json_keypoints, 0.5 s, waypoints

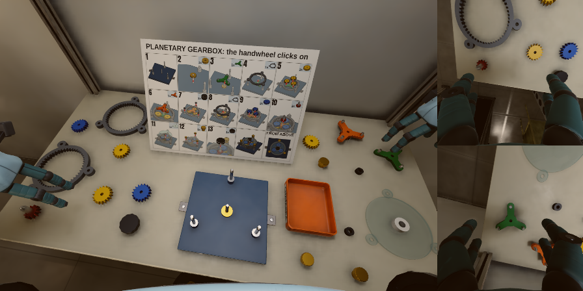R 438 -519 87, -8 -1 -100, -9 100 -1, 104, tips 19 -61 131, 19 59 131, -19 59 131, -19 -59 131. L 291 371 135, 0 0 -100, 0 -100 0, 112, tips 19 66 131, 19 -66 131, -19 -66 131, -19 66 131. Base. Head -1 56. Camera 124 -2 541, 56 -1 -83, -2 -100 0
{"right": {"points": [447.9, -517.7, 206.5, 443.5, -580.9, 87.3, 432.5, -457.7, 86.6], "thumb": [18.6, -61.0, 131.1], "index": [18.6, 58.8, 131.4], "middle": [-18.6, 58.9, 131.2], "ring": [-18.6, -59.0, 131.3]}, "left": {"points": [291.0, 370.6, 254.8, 290.8, 304.8, 134.7, 290.8, 436.5, 134.8], "thumb": [18.6, 66.1, 131.1], "index": [18.6, -66.1, 131.1], "middle": [-18.6, -66.1, 131.0], "ring": [-18.6, 66.1, 131.0]}, "base": [0.0, 0.0, 0.000], "head": [-0.022, 0.970]}

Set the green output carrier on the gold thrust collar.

{"right": {"points": [447.9, -518.2, 197.6, 443.5, -581.4, 78.4, 432.4, -458.2, 77.7], "thumb": [18.5, -59.3, 132.4], "index": [18.6, 58.8, 133.1], "middle": [-18.6, 58.9, 133.2], "ring": [-18.6, -58.9, 133.2]}, "left": {"points": [290.9, 370.7, 254.7, 290.7, 304.9, 134.7, 290.7, 436.6, 134.8]}, "base": [0.0, 0.1, 0.000]}
